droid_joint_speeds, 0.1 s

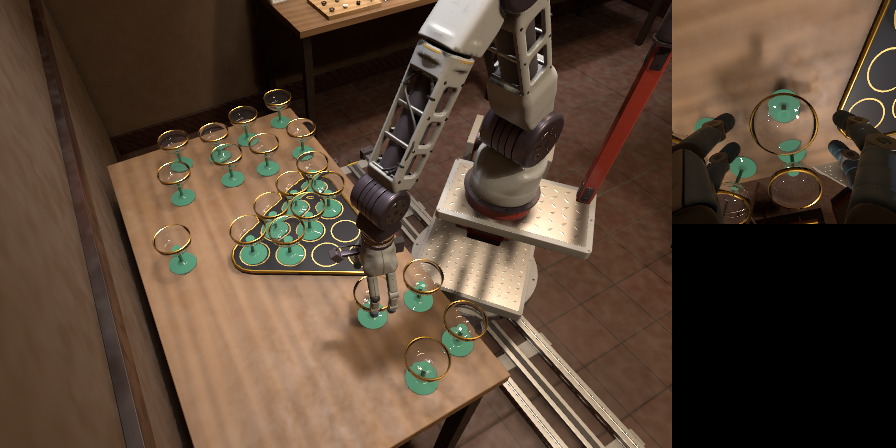R joints 28 23 130 0 27 116, 654 -190 125, 0 0 -100, -80 -60 0, 104, tips 18 -60 147, 18 60 147, -18 59 147, -18 -60 147. Torso joints 380. Base. Camera 1179 -32 927, -61 -28 -75, -39 92 -2

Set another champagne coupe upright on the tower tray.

[0.00, 0.09, 0.03, 0.00, -0.12, 0.00, 0.17, 0.000, 0.000, 0.000, 0.000, 0.000, 0.000, 0.000, 0.000, 0.000, 0.000, 0.000, 0.000, 0.000, 0.000, 0.000, 0.00]
